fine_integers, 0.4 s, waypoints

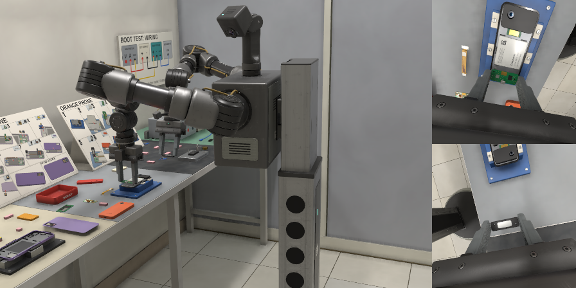R 405 -77 895, 3 33 -94, 99 -11 0, 51. L 460 152 857, 0 0 -100, -99 11 0, 48. Base. Camera -379 1645 1396, 31 -92 -24, -95 -32 -3
40520,-7705,89472,-21544,-19308,-3655,5060,46028,15157,85733,-20927,23381,-51,4760,0,0,0

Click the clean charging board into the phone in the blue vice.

40555,-7777,89427,-21437,-19257,-3791,3467,45901,14905,85333,-20928,23379,-67,3790,-1,1,-6
